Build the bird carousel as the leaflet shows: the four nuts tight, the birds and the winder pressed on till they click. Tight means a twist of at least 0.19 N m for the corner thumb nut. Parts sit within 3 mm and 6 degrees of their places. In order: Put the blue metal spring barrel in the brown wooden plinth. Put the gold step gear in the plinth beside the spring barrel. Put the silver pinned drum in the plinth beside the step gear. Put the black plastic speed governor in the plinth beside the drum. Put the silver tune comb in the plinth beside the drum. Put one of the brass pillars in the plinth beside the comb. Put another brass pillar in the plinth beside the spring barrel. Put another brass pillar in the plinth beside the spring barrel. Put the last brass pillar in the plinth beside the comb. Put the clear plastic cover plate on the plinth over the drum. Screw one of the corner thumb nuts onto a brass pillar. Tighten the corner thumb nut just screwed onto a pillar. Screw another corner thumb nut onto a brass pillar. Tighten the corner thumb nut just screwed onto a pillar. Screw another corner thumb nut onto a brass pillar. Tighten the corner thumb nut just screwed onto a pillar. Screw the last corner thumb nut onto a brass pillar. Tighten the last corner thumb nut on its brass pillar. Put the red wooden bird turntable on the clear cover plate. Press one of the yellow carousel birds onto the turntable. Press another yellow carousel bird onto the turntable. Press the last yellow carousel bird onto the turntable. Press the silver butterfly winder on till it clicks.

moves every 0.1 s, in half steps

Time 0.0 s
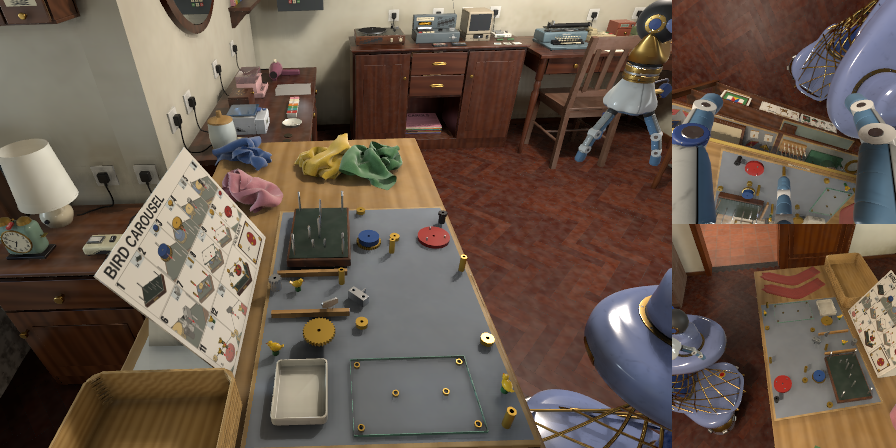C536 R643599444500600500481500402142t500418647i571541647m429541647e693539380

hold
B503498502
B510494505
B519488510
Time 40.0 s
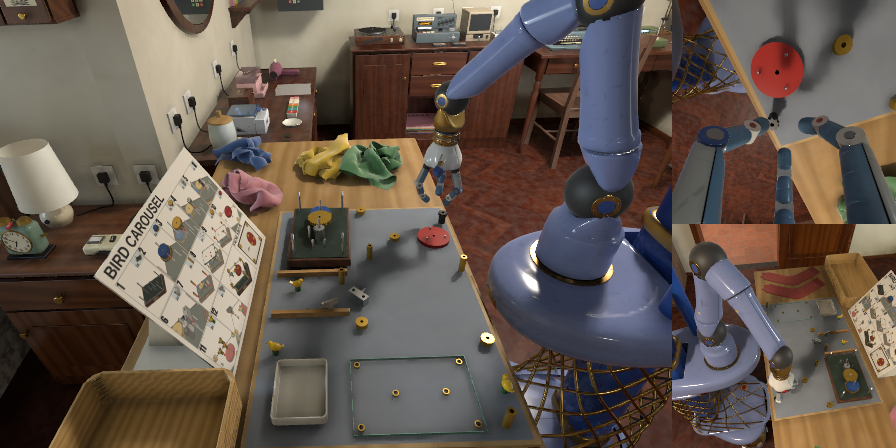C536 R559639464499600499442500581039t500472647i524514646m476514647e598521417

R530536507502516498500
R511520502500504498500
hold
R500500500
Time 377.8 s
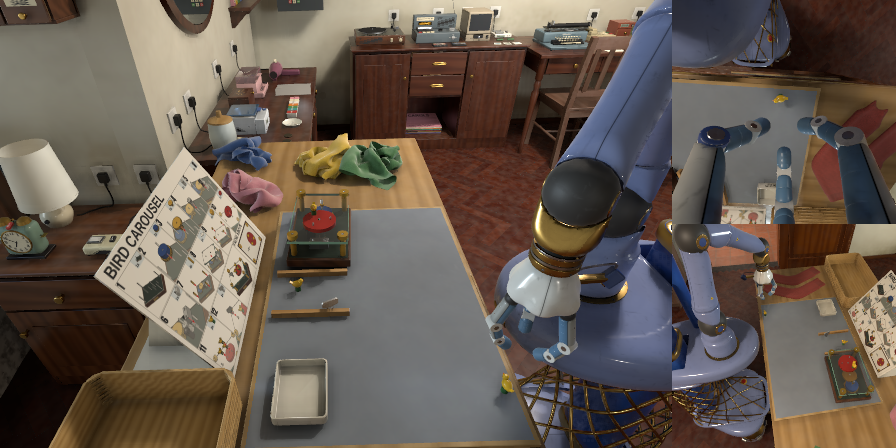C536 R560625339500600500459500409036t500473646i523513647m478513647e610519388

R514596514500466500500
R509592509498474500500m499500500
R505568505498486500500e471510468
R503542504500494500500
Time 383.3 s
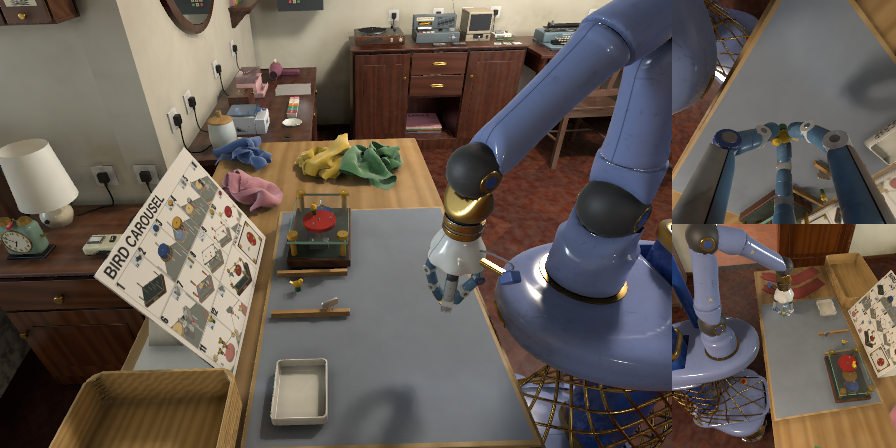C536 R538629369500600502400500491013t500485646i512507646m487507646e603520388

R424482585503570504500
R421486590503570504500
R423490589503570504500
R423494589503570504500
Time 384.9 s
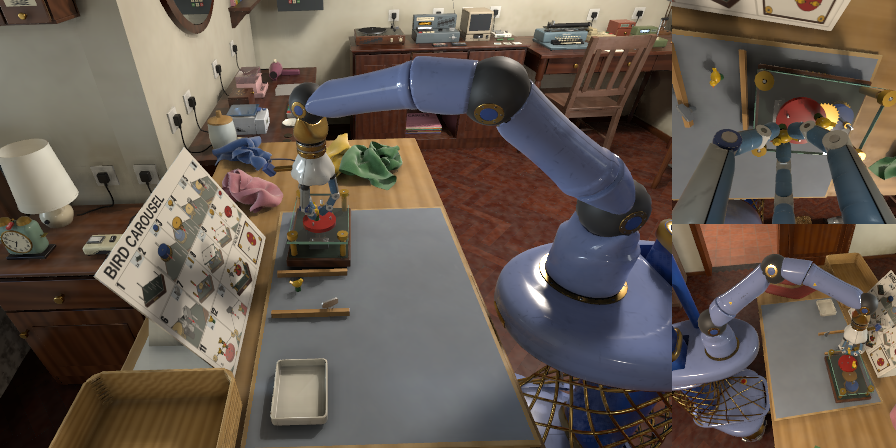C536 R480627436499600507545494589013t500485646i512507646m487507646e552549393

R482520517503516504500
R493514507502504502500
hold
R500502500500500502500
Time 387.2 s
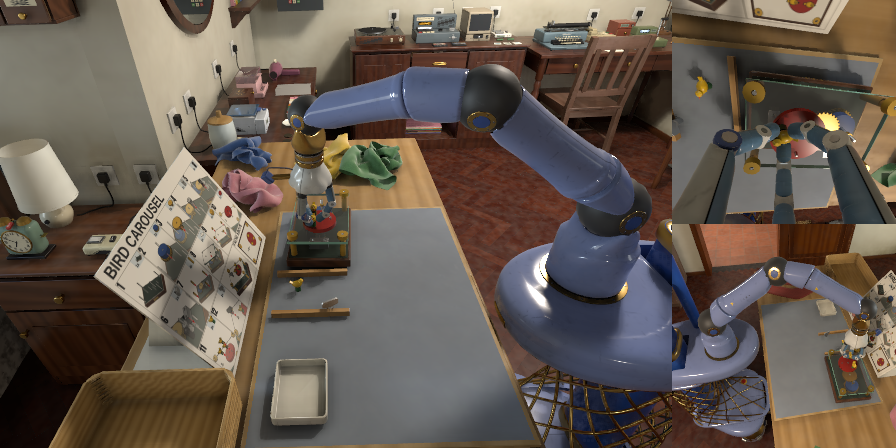C536 R479633437497600509543493590012t500486646i512507646m487507646e550552393

R500498500
R502494500
Rt499506497i491497496m510495495
R500496500
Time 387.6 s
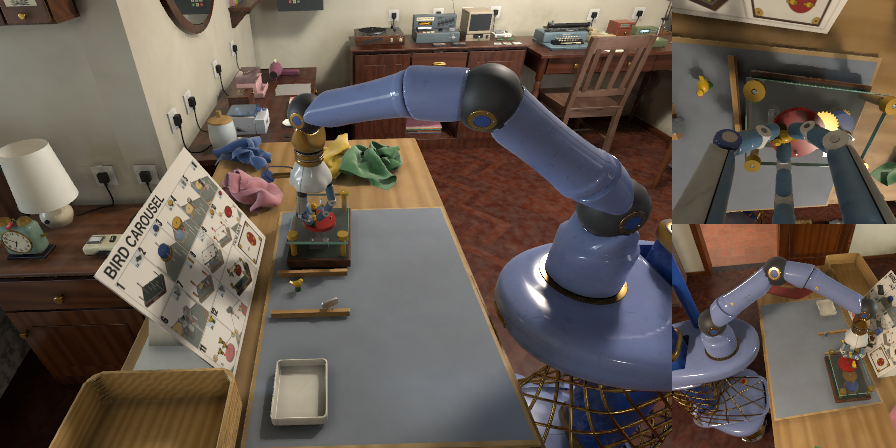C536 R479632437498600509543493590013t500486646i512507646m487507647e550551393

hold
hold
hold
hold
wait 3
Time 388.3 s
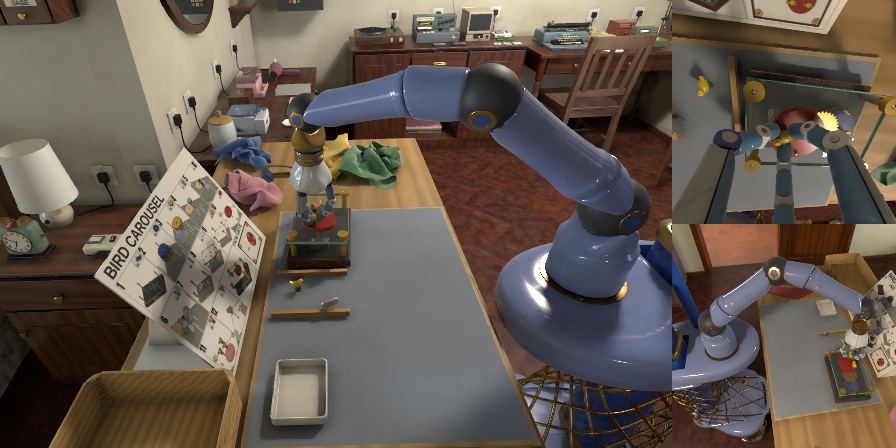C536 R479632437498600509543493590013t500486646i512507646m487508647e550551393

R500504500498504500500
R498508500498506500500
R498506500500506500500
R500502500
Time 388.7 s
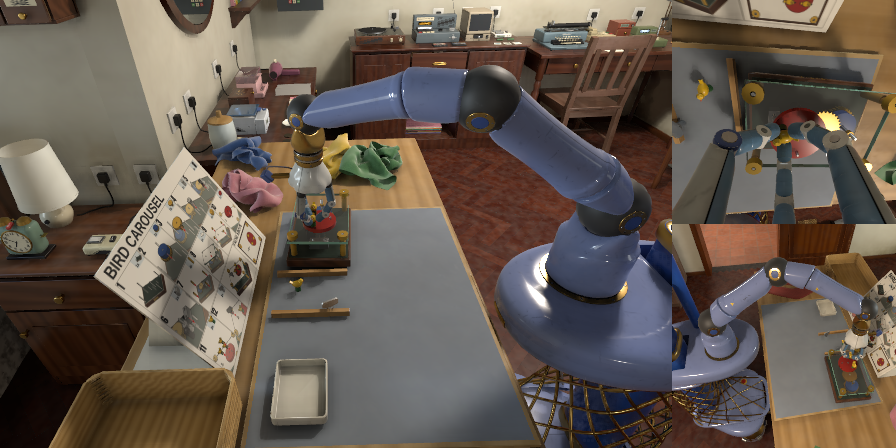C536 R479632437498600508546493588013t500486646i512507646m487508646e550552393

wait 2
Rt500503499i496498498m505497498
Rt500501500i499500500m501500500
Rt500499500i501501500m499500500
Rt500498500i501501500m499501500
Rt500498500i502501500m498501500
Rt500497500i502502500m498501500
Rt500491500i509505500m492504500
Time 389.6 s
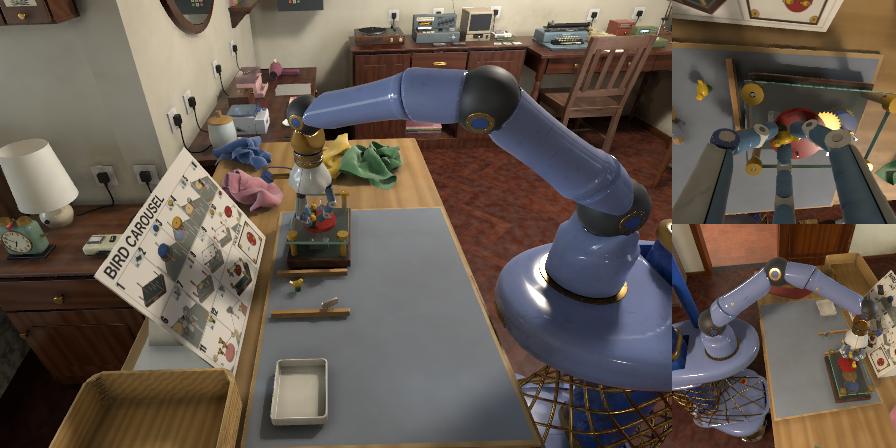C536 R479633437498600508546493588018t500483646i514508647m485509647e550552393

Rt500491500i509505500m492504500
Rt500493500
hold
Rt500498500
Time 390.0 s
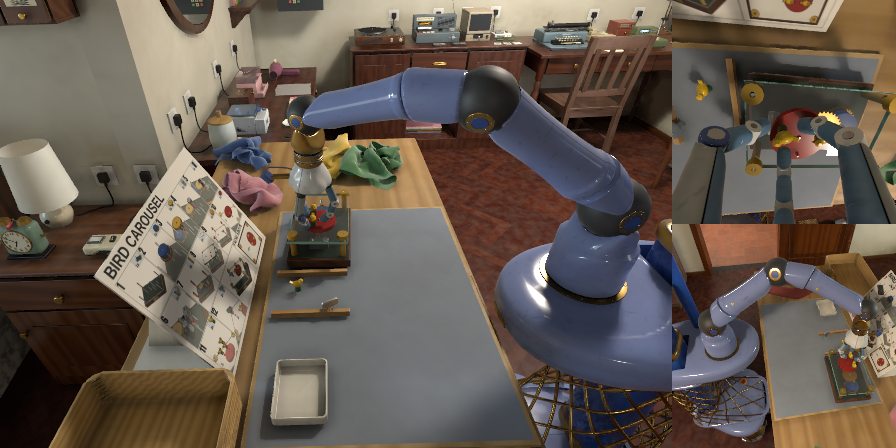C536 R479633437498600508546493588037t500474646i523513647m477513647e550552393

hold
R500490500
R500472500
R500450500
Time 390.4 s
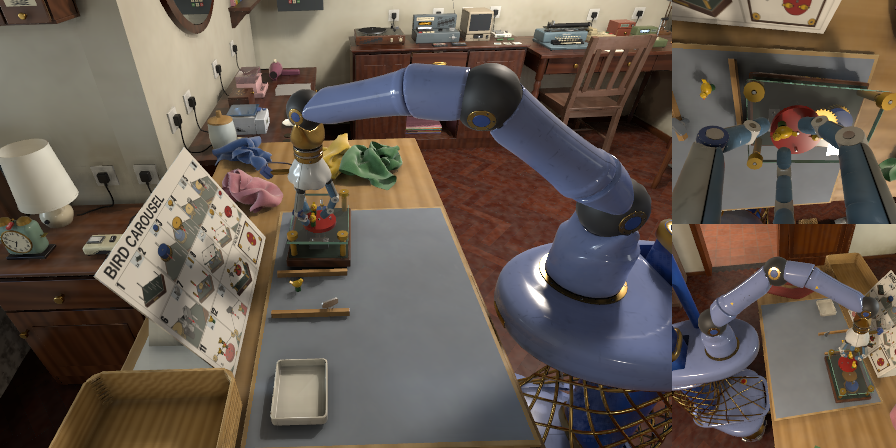C536 R479629437498600509546493588038t500473646i523513647m477513647e550551393

R500430500
R500428500
R500444500500500500500
R500466500
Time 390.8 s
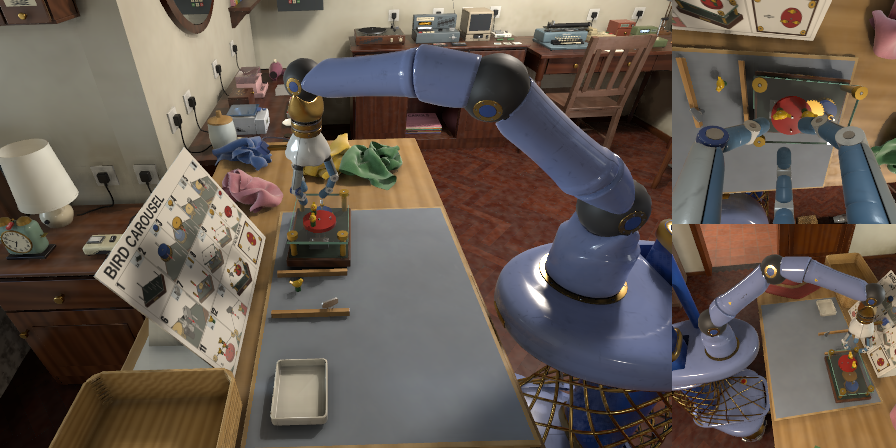C536 R479615437497600509546494588038t500473646i523513647m477513647e553548394

hold
hold
R500500500
hold
R502500500
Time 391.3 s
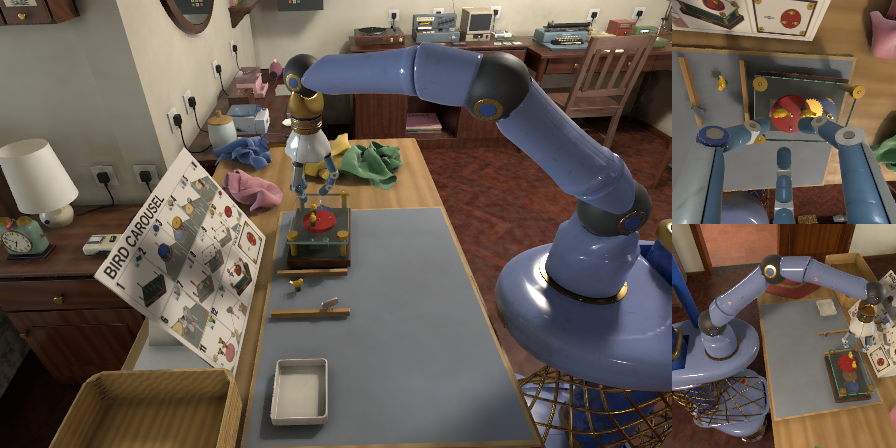C536 R479615437498600508546494588038t500473646i523513647m477513647e553548395

R505504491498502500500
R514510475494504499500e513482504
R523512456489506496500e524472512
R528510437489506496500e534464513
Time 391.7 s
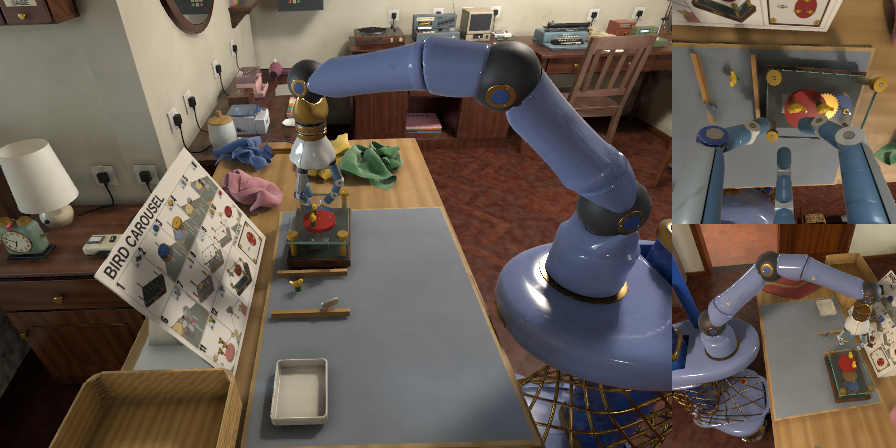C536 R483617430499600503549498587038t500473646i523513647m477513647e556544395

R531506418491504495500e542460511
R534498407493500497500e546458511
R534490409496496499500e548462509
R530484420498494500500e541470506
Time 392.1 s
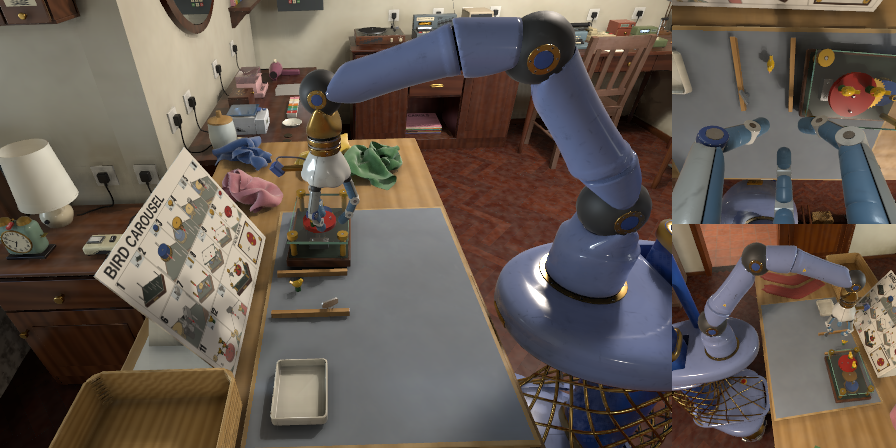C536 R490616410501600500548500588038t500473646i523513647m477513647e566535397

R522486438500494500500e531478503
R514492463500496500500e518486501
R506496485
hold
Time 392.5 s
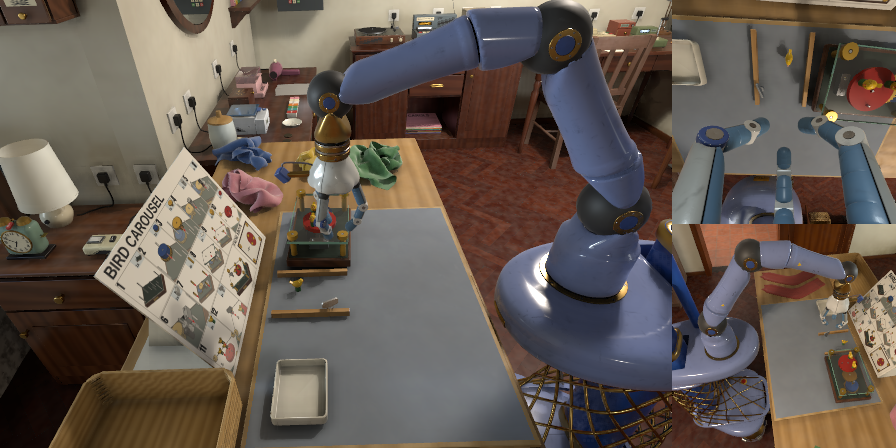C536 R492615403500600500546500589038t500473646i523513647m477513647e571532397

hold
hold
hold
R494502501500482500500
R488506502500462500500
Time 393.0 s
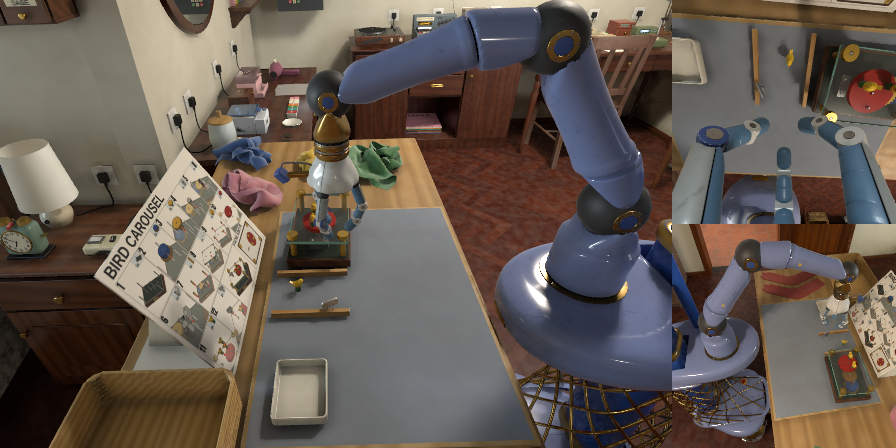C536 R492615403500600500542500591038t500473646i523513647m477513647e570532398

R480512501500446500500
R470516501500438500500
R462524502500434500500
R456532503500434500500
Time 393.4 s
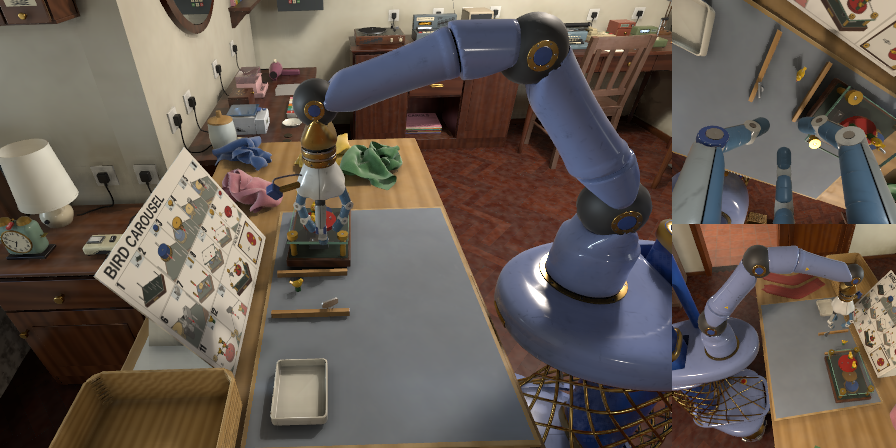C536 R485618404501600500497500600038t500473646i523513647m477513647e564537400

R452540504498434502500
R452546502498434502500
R456554501500432502500
R462558502500434502500
